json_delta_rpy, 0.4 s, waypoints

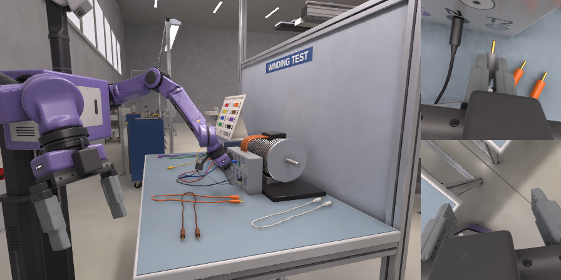R 471 -475 166, 33 -10 -94, -30 -95 0, 94. L 666 107 57, 46 19 -87, 39 -92 0, 11. Base. Camera 708 -796 351, -14 98 -14, 99 14 -1

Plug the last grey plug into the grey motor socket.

{"right": {"position": {"x": -0.3, "y": 0.5, "z": -0.2}, "rotation": {"roll": 0.1, "pitch": 0.3, "yaw": 0.2}}, "left": {"position": {"x": 9.6, "y": 4.0, "z": -1.3}, "rotation": {"roll": 0.0, "pitch": 0.0, "yaw": 0.1}, "grip": 0.00}, "base": {"forward": 0.3, "left": -0.1, "turn_left": 0.0}}
